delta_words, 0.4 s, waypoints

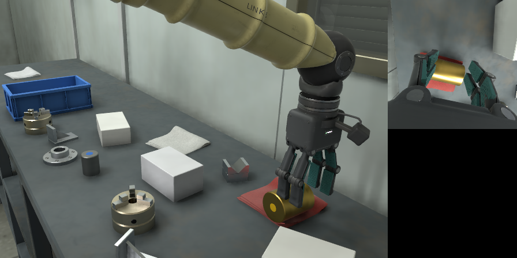R 203 338 558, -1 100 -1, -85 -1 -53, 67. Camera 1219, 0 37 93, 100 -1 0

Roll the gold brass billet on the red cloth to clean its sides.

R right 1 down 12 near 1 tipaway 0 close 23
